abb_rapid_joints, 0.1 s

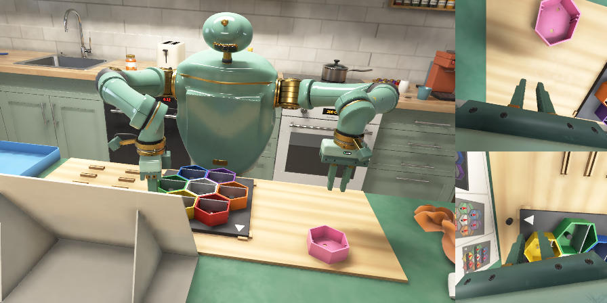R joints 116 15 -102 63 -109 106 86, 628 -103 88, -1 0 -100, -95 -30 1, 27. L joints 127 61 -106 98 138 -114 73, 525 359 116, 0 0 -100, 0 -100 0, 22. Torso joints 207. Base. Camera 1271 144 531, -90 -9 -42, -13 99 6
T_ROB_R: MoveAbsJ [116.2,15.1,-101.8,63.5,-109.0,106.2,85.9], vmax, fine, tool0;
T_ROB_R: g_MoveTo 26.9;
T_ROB_L: MoveAbsJ [127.1,61.1,-105.8,97.8,138.5,-113.6,73.0], vmax, fine, tool0;
T_ROB_L: g_MoveTo 22.0;
Set_torso [207.5];
Set_base [0.0,0.0,0.0];

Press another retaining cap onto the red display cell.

T_ROB_R: MoveAbsJ [114.3,11.4,-101.6,53.5,-110.0,107.0,97.5], vmax, fine, tool0;
Set_base [0.1,0.0,0.0];
